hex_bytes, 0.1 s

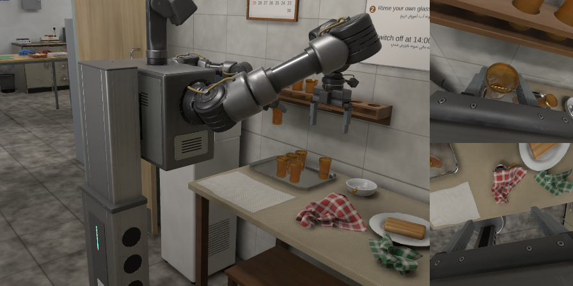R 369 352 1298, 0 100 0, 64 0 -77, 110. L 292 424 1836, 66 53 54, 63 0 -77, 53. Base. Camera 689, 1 31 95, 100 -2 0

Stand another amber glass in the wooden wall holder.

8008008008008008000008D47B076C8008008008B3800800800
